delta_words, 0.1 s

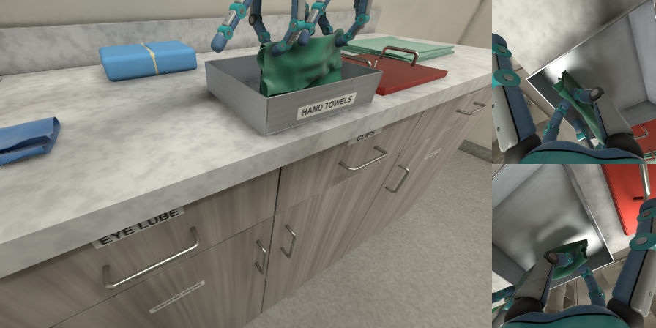R 154 64 427, 1 100 3, 69 1 -72, 1, tips 0 -3 120, 97 0 107, 0 11 120, -95 0 109. L 37 65 356, -3 100 0, -69 -2 72, 0, tips 0 3 120, 99 0 106, 0 -11 120, -101 0 104. Base. Head 0 39. Camera 166, 0 63 78, 100 0 0

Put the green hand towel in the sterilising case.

R left 7 down 18 away 12 tipaway 2 tipleft 1 close 1t500512492i500500500m500490495r498500498 L left 6 down 17 away 12 tipaway 2 tipleft 1 close 1t500490493i499500500m500509496r501500501 B500500500
